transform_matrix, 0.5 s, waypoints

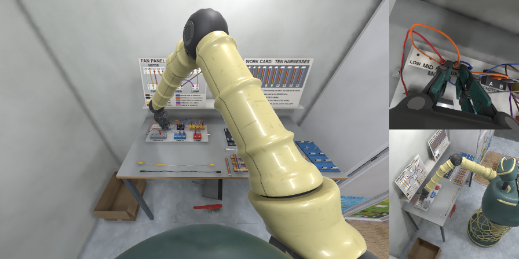R 904 -53 56, 38 -13 -92, -31 -95 0, 20. Base. Head -18 40. Camera 130 -26 639, 73 -24 -64, -31 -95 0
matrix: 0.871 -0.313 0.378 0.904 -0.286 -0.950 -0.128 -0.053 0.400 0.004 -0.917 0.056; gripper: 0.020
base: 0.000 0.000 0.000
head: -0.315 0.699

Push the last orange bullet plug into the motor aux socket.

matrix: 0.871 -0.317 0.376 0.904 -0.289 -0.948 -0.131 -0.052 0.398 0.005 -0.917 0.056; gripper: 0.016
head: -0.312 0.699
